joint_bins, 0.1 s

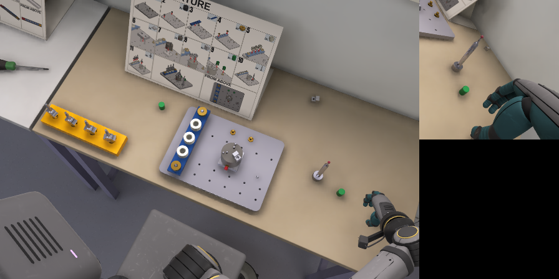R joints -74 -51 -104 87 -17 60 -61, 387 -326 91, 0 1 -100, 93 36 0, 32, tips 13 17 104, 18 62 105, 3 62 105. Torso joints 475. Base. Camera 9 -63 1126, 34 16 -93, 44 -90 1

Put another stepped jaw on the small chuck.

120 120 124 116 125 132 124 104 128 128 128 128 128 128 128 128 128 128 128 128 128
